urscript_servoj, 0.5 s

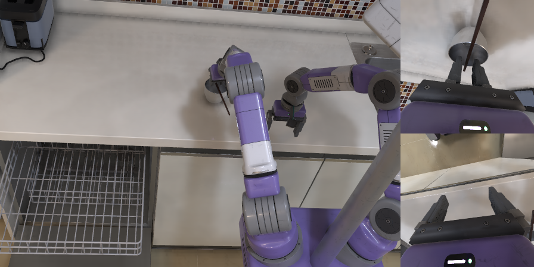R joints -35 43 -7 99 -17 50 41, 428 35 945, 0 0 -100, 0 100 0, 94. L joints -1 45 -5 80 -42 30 39, 654 237 948, 49 11 -87, -23 97 0, 26. Torso joints 210. Camera -570 483 2052, 66 -12 -75, -4 -99 12
servoj([-0.6055, 0.7423, -0.1278, 1.7309, -0.2888, 0.8659, 0.7129]) # right
rq_move(0) # right
servoj([-0.0243, 0.7791, -0.0924, 1.4041, -0.7373, 0.5174, 0.6885]) # left
rq_move(184) # left
set_torso([0.210])

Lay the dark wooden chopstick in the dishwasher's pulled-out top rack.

servoj([-0.0242, 0.7827, -0.0956, 1.4054, -0.7391, 0.5109, 0.6914]) # left
rq_move(238) # left
